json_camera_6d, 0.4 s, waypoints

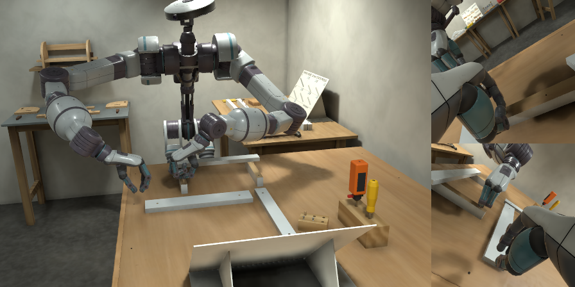R -285 159 1511, 22 92 33, 96 -26 8, 8, tips 22 44 154, 30 73 155, 6 72 154. L -130 145 1647, -2 96 28, 96 -6 27, 0, tips 24 -50 132, 29 -63 133, 9 -55 79. Base. Camera 1496, -3 -95 -31
{"right": {"position": [-0.285, 0.159, 1.511], "rotation": [-0.162, -0.300, 0.940, 0.961, -0.265, 0.081], "gripper": 0.008, "thumb": [0.022, 0.044, 0.154], "index": [0.030, 0.073, 0.155], "middle": [0.006, 0.072, 0.154]}, "left": {"position": [-0.130, 0.145, 1.647], "rotation": [-0.280, -0.271, 0.921, 0.960, -0.062, 0.273], "gripper": 0.000, "thumb": [0.024, -0.050, 0.132], "index": [0.029, -0.063, 0.133], "middle": [0.009, -0.055, 0.079]}, "base": [0.000, 0.000, 0.000]}

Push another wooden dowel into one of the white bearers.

{"right": {"position": [-0.285, 0.161, 1.510], "rotation": [-0.160, -0.303, 0.940, 0.963, -0.255, 0.081], "gripper": 0.008, "thumb": [0.021, 0.044, 0.154], "index": [0.030, 0.073, 0.155], "middle": [0.006, 0.072, 0.154]}, "left": {"position": [-0.129, 0.171, 1.654], "rotation": [-0.280, -0.277, 0.919, 0.960, -0.076, 0.270], "gripper": 0.000, "thumb": [0.028, -0.072, 0.118], "index": [0.032, -0.043, 0.120], "middle": [0.009, -0.055, 0.079]}, "base": [0.000, 0.000, 0.000]}
